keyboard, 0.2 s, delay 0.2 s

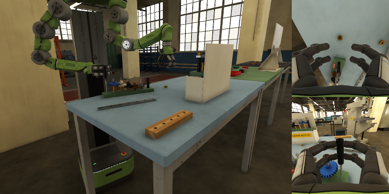R -242 99 951, 66 0 -75, -75 0 -66, 12, tips 19 -15 130, 18 13 130, -18 14 130, -18 -14 130. L 143 114 1159, 0 100 0, 57 0 -82, 50, tips 18 33 132, 18 -33 132, -18 -32 132, -18 33 131. Base. Camera 1118, -1 27 96, 100 3 0

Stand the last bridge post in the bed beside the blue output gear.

R> d1 f8 s1 x12
